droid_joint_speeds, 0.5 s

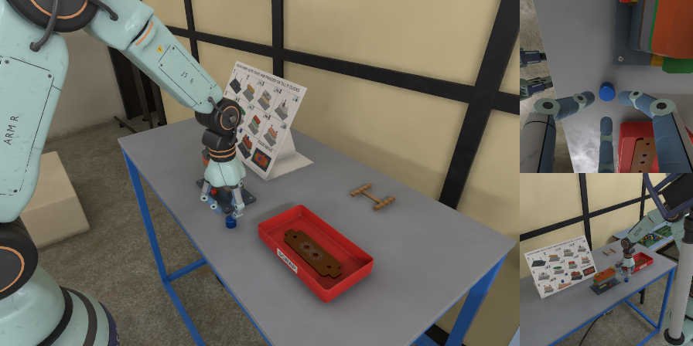R joints -17 20 116 -2 38 41, 409 127 59, 0 1 -100, 93 -38 0, 37, tips 0 -26 146, 23 13 146, -24 14 146. Torso joints 307. Base. Camera 201 -495 568, 36 76 -53, 89 -45 -4

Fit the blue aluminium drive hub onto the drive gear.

[-0.01, 0.15, 0.02, -0.01, -0.17, 0.02, 0.74, 0.000, 0.000, 0.000, 0.000, 0.000, 0.000, 0.000, 0.000, 0.000, 0.000, 0.000, 0.000, 0.000]
